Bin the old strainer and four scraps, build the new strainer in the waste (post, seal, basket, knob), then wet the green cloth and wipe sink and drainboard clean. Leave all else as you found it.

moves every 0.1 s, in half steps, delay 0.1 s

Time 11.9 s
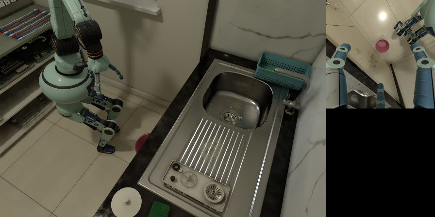C551 R433668427500600500506500600142t500418647i571541647m429541647e387582497

hold
B501502499
B505506495
B511512489
B516518484
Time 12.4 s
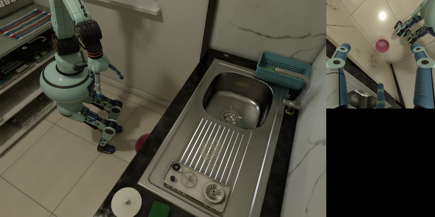C551 R433668428500600500507500600142t500418647i571541647m429541647e387582498

B520523480
B524527477
B527531474
B529533472
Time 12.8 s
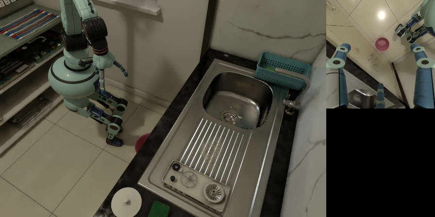C551 R438668434500600500513500599142t500418647i571541647m429541647e396582506

B529533471
B530534470
B529532471
B527530474
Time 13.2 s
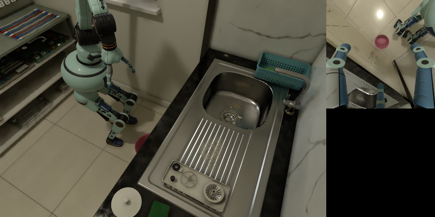C551 R445668442500600500522500598142t500418647i571541647m429541647e410582517

B523527477
B519522481
B515517485
B511512489
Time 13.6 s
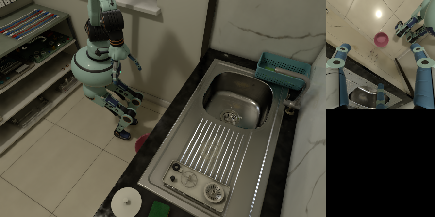C551 R451668448500600500529500596142t500418647i571541647m429541647e422582526

B505506494
hold
B500501500
B501501499
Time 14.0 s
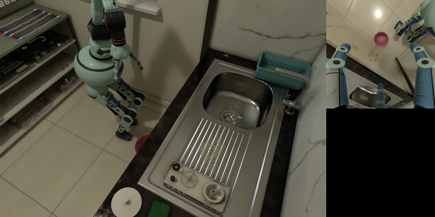C551 R452668449500600500530500595142t500418647i571541647m429541647e425582528

B502502498
B503503498
B503504497
B504505496
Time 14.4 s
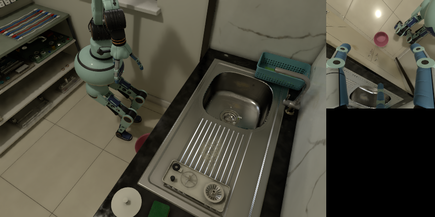C551 R453668449500600500531500595142t500418647i571541647m429541647e426582528

B504505496
B504505496
B505506495
B506506495
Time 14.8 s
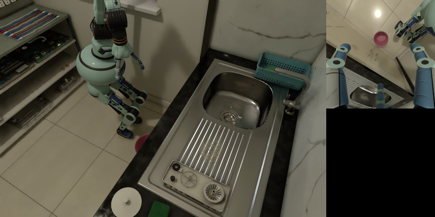C551 R454668450500600500532500595142t500418647i571541647m429541647e428582530

B506507494
B506507494
B506507494
B506507494
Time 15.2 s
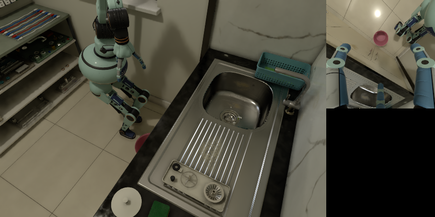C551 R456668452500600500534500594142t500418647i571541647m429541647e431582532

B506508493
B507509493
B507508493
B507508493
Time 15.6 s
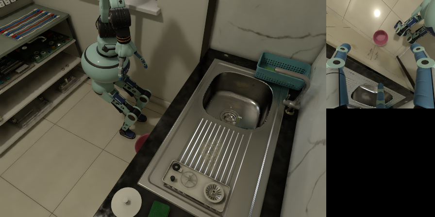C551 R458668454500600500536500593142t500418647i571541647m429541647e435582534

B507508493
B507508493
B507508493
B506507494
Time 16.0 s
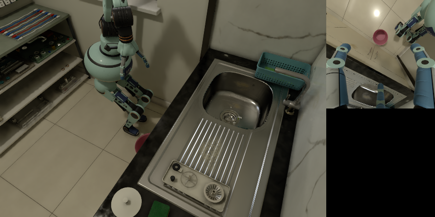C551 R460668455500600500538500593142t500418647i571541647m429541647e439582536

B506507494
B506507494
B505507494
B505506495
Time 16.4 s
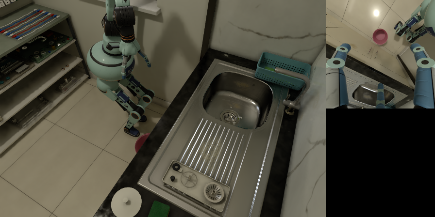C551 R462668456500600500539500592142t500418647i571541647m429541647e442582537

B505505495
B504505496
B504505496
B503504497
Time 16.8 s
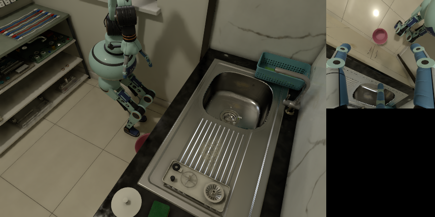C551 R463668457500600500541500591142t500418647i571541647m429541647e445582539

B503503497
B502502498
B501502499
hold
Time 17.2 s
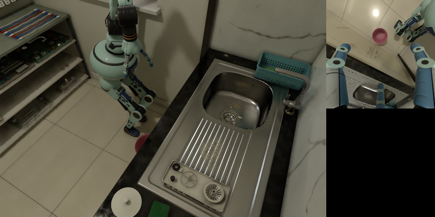C551 R464668458500600500541500591142t500418647i571541647m429541647e446582539

hold
hold
hold
hold
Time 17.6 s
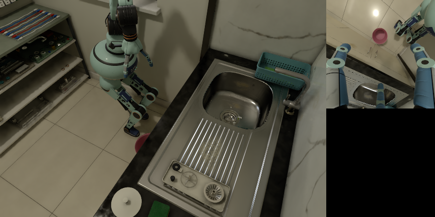C551 R464668458500600500541500591142t500418647i571541647m429541647e446582540

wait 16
R500508500e500508500
R500520500e502520499
R500534500e504532500
R500546500e504540500
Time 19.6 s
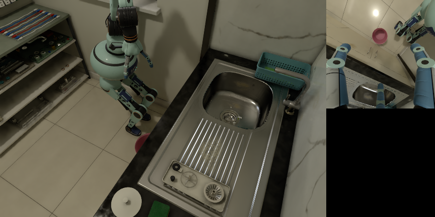C551 R464670458500600500541500591142t500418647i571541647m429541647e447584540

R500552500e506542499
R502550499e506542499
R502542499e507540500
R500540500e507542500
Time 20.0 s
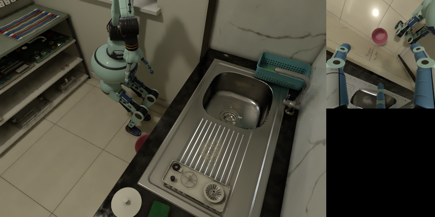C551 R464681458500600500541500591142t500418647i571541647m429541647e448593539

R500538500e508542502
R500538500e508542502
R500536500e509542504
R500540500e511544503
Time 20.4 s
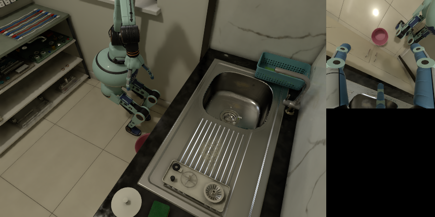C551 R464690458500600500541500591142t500418647i571541647m429541647e450602540

R500540500e511544503
R500536500e511544503
R500528500e510542505
R498514501e507530507
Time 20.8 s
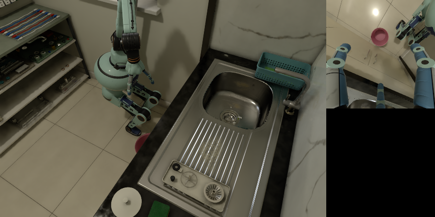C551 R465699458500600500541500591142t500418647i571541647m429541647e452612540

hold
hold
hold
hold
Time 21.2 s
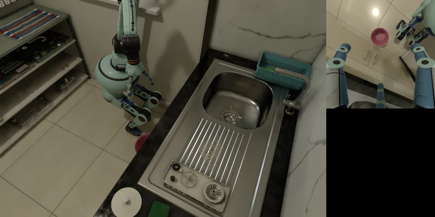C551 R464700458500600500541500591142t500418647i571541647m429541647e453616541

hold
R496526498500504500500t500511500i491495500m509495500
R492554495500508500500t500512500i490494500m510494500
R492578491500510500500t500511500i491495500m509495500
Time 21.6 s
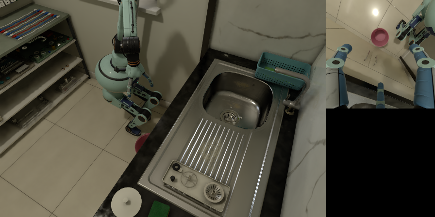C551 R464704458500600500543500590136t500424647i566538647m434538647e453616541

R491594489500514500500t500507499i491495499m509495499
R488602488500514500500t500506500i491495500m509495500
R488600491500514500500t500505500i491495500m509495500
R490598492498514501500t500506500i490494500m510494500
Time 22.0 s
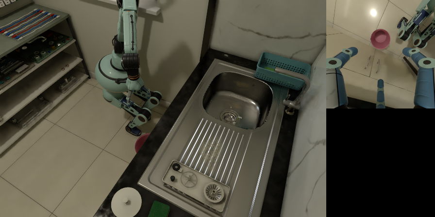C551 R461725455500600501552499586111t500435647i554531647m446531647e454618531

R491600489497516499500t500507500i490494500m510494500
R489600490499516498500t500508500i491495500m509495500
R488600491500514500500t500508500i496498500m504498500
R489598490498514501500t500508500i497499500m503499500
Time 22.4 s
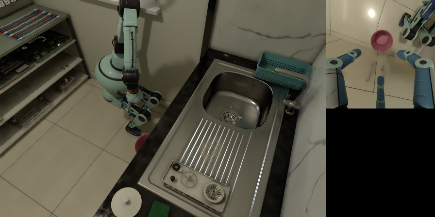C551 R459748453500600501562499579088t500443647i543525647m457525647e457624518

R489596490497514499500t500497500i498499500m502499500
R488600491497514499500t500503500i489494499m511494499
R488604491498516501500t500504500i500499500m500499500
R490604492500516500500t500504500i502501500
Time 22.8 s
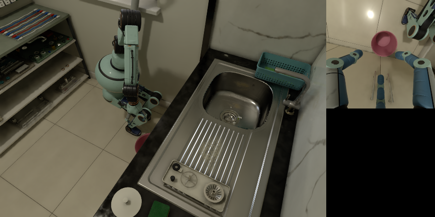C551 R457770451500600500570500572077t500447647i537522647m463522647e458634503

R492606491500514500500t500502500i502501500m498501500
R491604489497514499500t500502500i502501500m498502500
R489600490497514499500m499501500
R488598491498514501500
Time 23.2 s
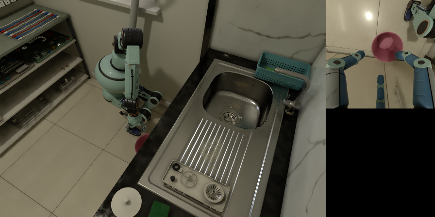C551 R454793449500600500578500563079t500451647i540523647m460523647e460650488

R488598491500516500500i501501500
R488598491499516498500
R487600489497514499500
R485600491497514499500
